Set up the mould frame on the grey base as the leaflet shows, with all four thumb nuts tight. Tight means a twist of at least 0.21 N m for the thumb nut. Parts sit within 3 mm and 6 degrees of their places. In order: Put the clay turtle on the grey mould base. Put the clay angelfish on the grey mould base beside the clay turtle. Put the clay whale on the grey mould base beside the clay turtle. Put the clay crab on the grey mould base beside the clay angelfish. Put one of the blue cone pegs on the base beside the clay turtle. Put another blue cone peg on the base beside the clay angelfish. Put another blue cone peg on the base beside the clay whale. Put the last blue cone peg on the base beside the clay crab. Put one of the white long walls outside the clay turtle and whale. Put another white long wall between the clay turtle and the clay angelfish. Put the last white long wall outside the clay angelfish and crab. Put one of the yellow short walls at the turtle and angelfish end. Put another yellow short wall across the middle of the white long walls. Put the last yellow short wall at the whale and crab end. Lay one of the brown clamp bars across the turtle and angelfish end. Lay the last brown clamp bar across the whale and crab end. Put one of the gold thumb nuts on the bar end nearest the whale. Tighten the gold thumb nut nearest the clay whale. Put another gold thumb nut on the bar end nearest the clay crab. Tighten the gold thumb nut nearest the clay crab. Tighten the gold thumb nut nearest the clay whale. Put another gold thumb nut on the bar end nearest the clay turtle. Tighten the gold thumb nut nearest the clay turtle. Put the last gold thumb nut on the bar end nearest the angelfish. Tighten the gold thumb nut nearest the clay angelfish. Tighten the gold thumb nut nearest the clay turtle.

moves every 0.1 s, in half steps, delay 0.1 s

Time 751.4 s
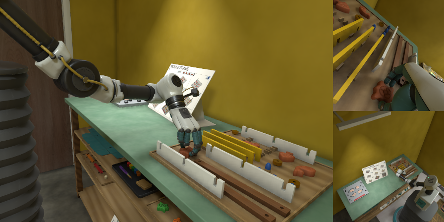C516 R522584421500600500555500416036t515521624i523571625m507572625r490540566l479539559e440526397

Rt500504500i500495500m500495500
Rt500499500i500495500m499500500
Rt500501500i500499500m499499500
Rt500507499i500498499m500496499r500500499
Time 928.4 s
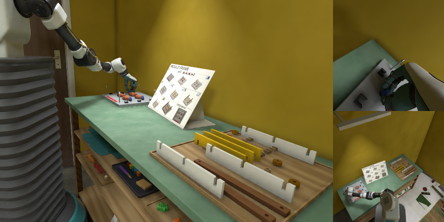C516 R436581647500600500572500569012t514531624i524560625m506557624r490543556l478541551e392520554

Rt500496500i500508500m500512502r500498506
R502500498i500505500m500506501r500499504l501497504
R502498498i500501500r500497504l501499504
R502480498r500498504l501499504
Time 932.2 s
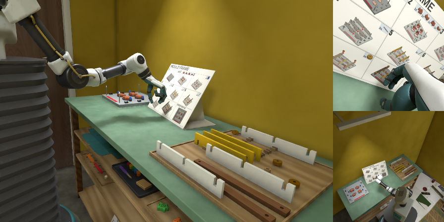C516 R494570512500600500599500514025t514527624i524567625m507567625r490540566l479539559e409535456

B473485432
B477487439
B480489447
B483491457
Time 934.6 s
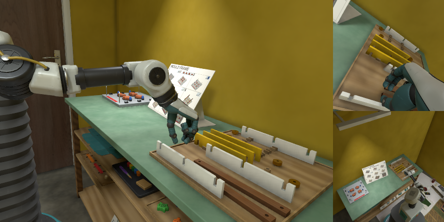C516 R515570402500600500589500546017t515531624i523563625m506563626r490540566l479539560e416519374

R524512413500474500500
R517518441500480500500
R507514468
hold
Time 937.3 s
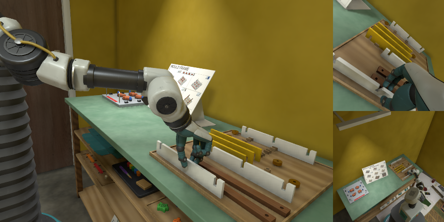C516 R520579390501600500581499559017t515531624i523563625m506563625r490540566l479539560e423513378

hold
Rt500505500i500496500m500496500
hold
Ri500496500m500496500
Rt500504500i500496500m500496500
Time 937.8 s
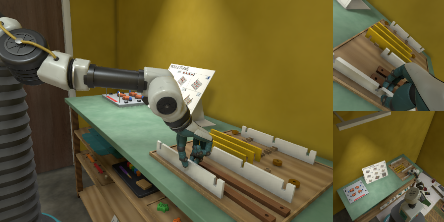C516 R520579390501600500581499559010t515535624i523560625m506560625r490540566l479539560e423513378

Rt500504500i500496500m500496500
Rt500504500i500495500m500495500
R498500498t500501500i500499500m500499500
R498500498t501511496i499496498m500496498r500500499l500500499
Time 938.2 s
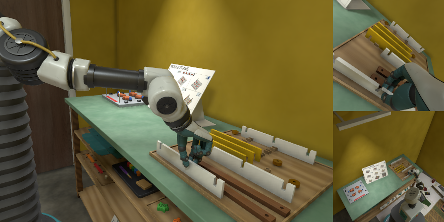C516 R520579390501600500581499559005t515536625i524556626m506556626r490540566l479539560e423513378

Rt502520491i498492496m499492495r500500497l500500497
Rt503525489i498488495m499489494l501500497
Rr500500497
Rm499488494r500500497l501501498
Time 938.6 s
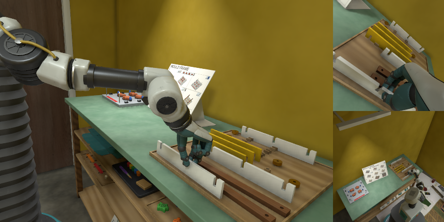C516 R519579390500600500581499559002t515539624i524556625m506556625r490540563l479539557e423513378

Ri497488495l501500498
Rr500500497l500500498
Rl500500498
R498496500r500501497l500500498
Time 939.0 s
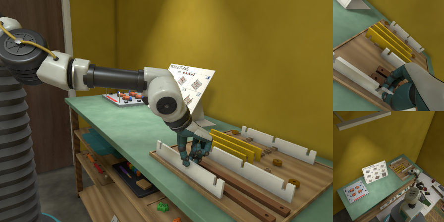C516 R519579390501600500581499559002t515539624i524556625m506556625r490540559l479539554e423513378

R498474500
R498446500l500501498
R498416502500502500500r499501499
R496400513500504500500
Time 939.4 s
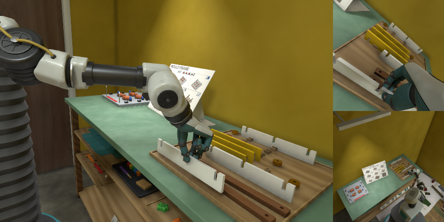C516 R519572390501600500581499559002t515539624i524556625m506556625r491541557l479540552e421512372

R487410543500512500500
R478432577500520502500r500501499l500501499
R473460606500526502500
R474478616500530500500
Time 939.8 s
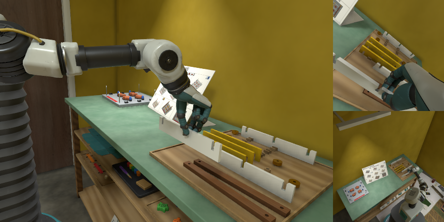C516 R517555400500600500586500551002t515539624i524556625m506556625r490542556l478541551e418514370

R473492620502532500500
R471496618502532500500
R471500618500532500500
R471500618500532500500
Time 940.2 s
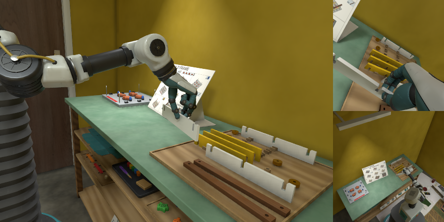C516 R512554424500600500595499531002t515539624i524556625m506556625r490542556l478542551e416526389

R472500616500532500500
R472500616500532500500
R471502618498532500500
R471500618498530500500
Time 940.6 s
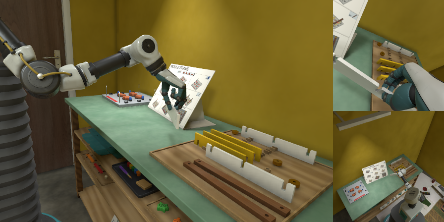C516 R506554450500600500600500506002t515539624i524556625m506556625r490542556l478542551e411531417

R470500616498530500500
R474500612500530500500
R477502595500526500500
R483500570500520500500
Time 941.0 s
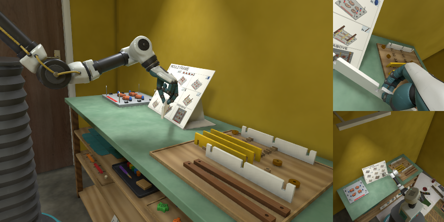C516 R500554473500600500599500486002t515539624i524556625m506556625r490542556l478542551e407526440

R490500536
hold
R500502498
hold
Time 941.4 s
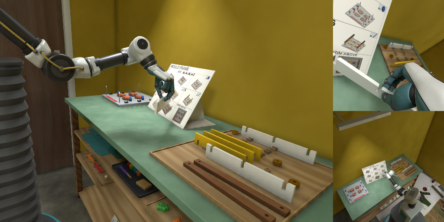C516 R499553478500600500598500481002t515539624i524556625m506556625r490542556l478542551e406524444

hold
Rt502523490r500501500l501499504
hold
hold
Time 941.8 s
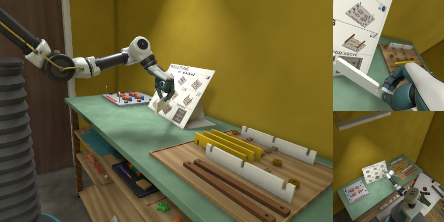C516 R499554478500600500598500482002t515539624i524556625m506556625r490543556l479540554e407524444

Rl501499502
Rl501498502
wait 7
R499502496
hold
hold
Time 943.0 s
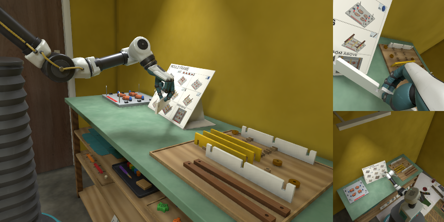C516 R499554477500600500598500482002t515539624i524556625m506556625r490543556l479538556e407524444

hold
hold
B501501506
B502502516
B504503528
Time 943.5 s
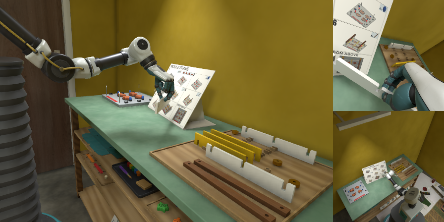C516 R499554481500600500599500484002t515539624i524556625m506556625r490543556l479538556e407524445

B506505540
B508506551
B509507561
B510508569
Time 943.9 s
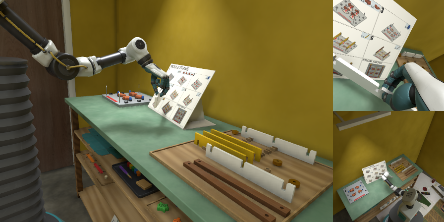C516 R492554508500600499600500497002t515539624i524556625m506556625r490543556l479538556e407525458

B511509574
B512510579
B511511581
B511511583
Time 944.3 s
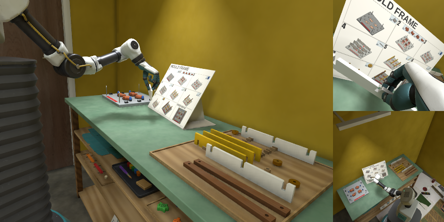C516 R475554546500600499598500519002t515539624i524556625m506556625r490543556l479538556e402525480

B512510583
B512509580
B511509573
B510508568
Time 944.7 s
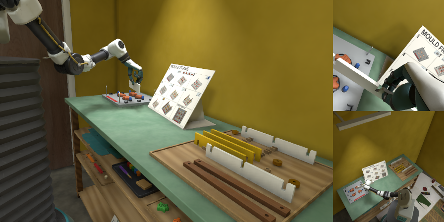C516 R449554582500600499591500541002t515539624i524556625m506556625r490543556l479538556e392525500

B508507560
B507506550
B506504539
B504503528
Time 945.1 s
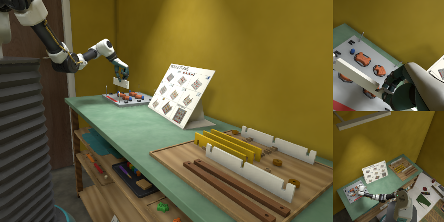C516 R425554603500600499584500555002t515539624i524556625m506556625r490543556l479538556e384525513

B502502516
hold
hold
R502500498
